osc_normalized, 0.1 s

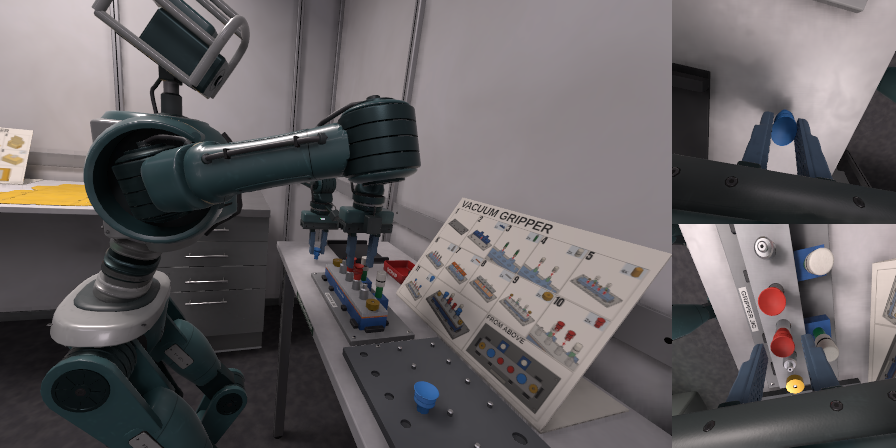R 421 -114 101, -1 0 -100, 100 3 -1, 37. L 401 182 25, -1 1 -100, -100 -1 1, 23. Base. Camera 149 -727 345, 31 92 -24, 95 -29 10

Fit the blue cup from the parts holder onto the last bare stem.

[-0.002, -0.099, 0.027, 0.003, -0.002, 0.000, 0.33, -0.001, -0.004, 0.073, 0.000, 0.000, 0.000, 0.66, 0.000, 0.000, 0.000]
